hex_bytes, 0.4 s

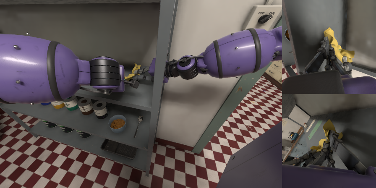R -20 256 494, -77 36 53, 55 80 26, 0. L -112 274 431, -10 60 80, 0 -80 60, 0. Camera 1230, 0 62 78, 100 0 0

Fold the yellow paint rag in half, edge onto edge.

7F58178067DE7EF81FFFF7FF7F580C7FD80D803FFF
